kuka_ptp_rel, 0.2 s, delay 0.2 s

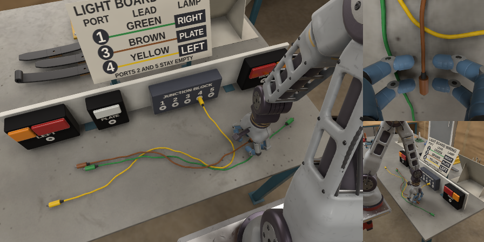R joints 19 21 145 -4 14 -28, 587 -107 8, 0 -2 -100, 97 23 0, 22, tips 18 -19 131, 18 19 131, -18 19 131, -18 -20 130. Torso joints 405. Base. Camera 332 238 739, 48 -19 -86, -33 -94 2

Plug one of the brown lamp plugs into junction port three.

PTP_REL {A1 -0.02, A2 0.27, A3 0.01, A4 -0.11, A5 -0.29, A6 0.13}
GRIP(22.0)
